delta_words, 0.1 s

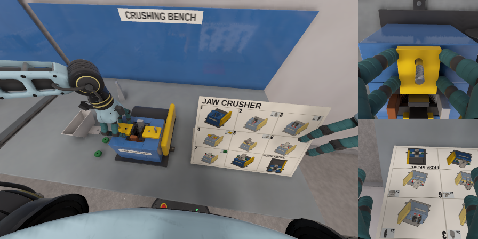R 387 275 123, 0 100 0, -100 0 9, 112, tips 19 -66 131, 19 66 131, -19 66 131, -19 -66 131. L -226 391 257, 0 100 0, 12 0 99, 42, tips 18 30 130, 19 -29 131, -19 -29 130, -19 30 131. Camera 545, 0 80 61, 100 0 0

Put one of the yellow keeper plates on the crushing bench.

R right 0t500500500i500500500m500500500r500500500 L up 8 close 15t500487497i500520495m500520494r500478494
